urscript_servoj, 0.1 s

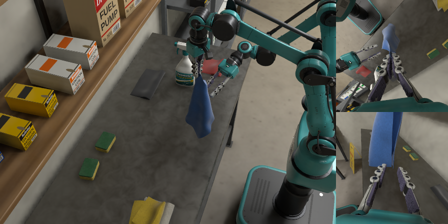R joints -3 16 141 64 65 -79, 535 55 220, 39 84 -39, 91 -42 0, 34. L joints -3 21 74 0 90 153, 574 146 399, 0 0 -100, 51 86 0, 2. Torso joints 150. Camera 274 1207 1399, 25 -61 -75, -94 -35 -2
servoj([-0.0486, 0.2846, 2.4668, 1.1255, 1.1282, -1.3705]) # right
rq_move(180) # right
servoj([-0.0592, 0.3684, 1.2907, 0.0013, 1.5701, 2.6709]) # left
rq_move(251) # left
set_torso([0.150])

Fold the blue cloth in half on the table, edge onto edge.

servoj([-0.0914, 0.3270, 2.4835, 1.1169, 1.0878, -1.3506]) # right
rq_move(255) # left
